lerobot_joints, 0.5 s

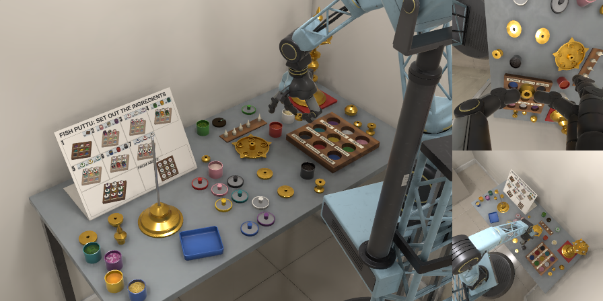R joints -27 13 -7 125 -11 43 3, 540 138 234, 7 -15 -99, 90 44 -1, 23, tips 0 -25 159, 30 95 176, 0 21 160, -30 95 176. Torso joints 459. Base. Camera -792 842 1284, 74 -25 -63, -32 -95 0
{"j1.pos": -27.2, "j2.pos": 12.7, "j3.pos": -6.8, "j4.pos": 124.7, "j5.pos": -11.4, "j6.pos": 42.8, "j7.pos": 3.0, "grip.pos": 15, "thumb_x.pos": 0.0, "thumb_y.pos": -25.3, "thumb_z.pos": 158.8, "index_x.pos": 30.3, "index_y.pos": 95.3, "index_z.pos": 176.3, "middle_x.pos": 0.0, "middle_y.pos": 21.0, "middle_z.pos": 160.2, "ring_x.pos": -30.3, "ring_y.pos": 94.7, "ring_z.pos": 176.0, "t1.pos": 458.6, "forward.pos": 0.0, "left.pos": 0.0, "turn_left.pos": 0.0}

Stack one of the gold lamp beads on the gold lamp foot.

{"j1.pos": -35.8, "j2.pos": 13.1, "j3.pos": -1.7, "j4.pos": 118.3, "j5.pos": -10.9, "j6.pos": 50.5, "j7.pos": 14.4, "grip.pos": 5, "thumb_x.pos": 0.0, "thumb_y.pos": -12.4, "thumb_z.pos": 151.4, "index_x.pos": 30.3, "index_y.pos": 95.5, "index_z.pos": 176.2, "middle_x.pos": 0.0, "middle_y.pos": 1.5, "middle_z.pos": 149.9, "ring_x.pos": -30.3, "ring_y.pos": 95.5, "ring_z.pos": 176.0, "t1.pos": 458.6, "forward.pos": 0.1, "left.pos": 0.0, "turn_left.pos": 0.0}
